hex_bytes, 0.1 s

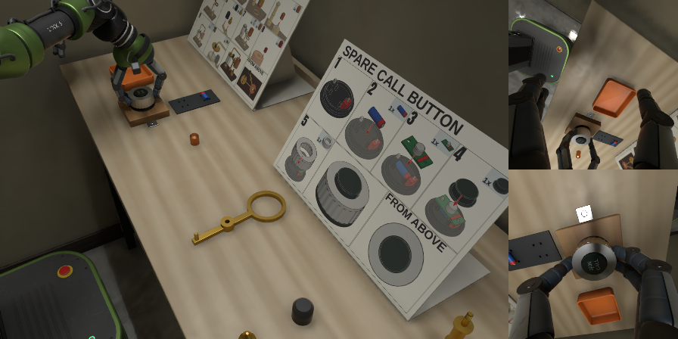R -272 633 943, -1 100 -1, -94 -1 -35, 51, tips 0 -34 145, 12 34 146, -12 34 147. L -437 565 1092, 0 100 0, 61 0 79, 126, tips 0 75 145, 12 -74 147, -12 -74 147. Base. Camera 683, 0 68 73, 100 0 0

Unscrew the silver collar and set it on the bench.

80080080080B8026F9B71800800800800800800800800800800800800800800800000800800800800800800800800800800800800
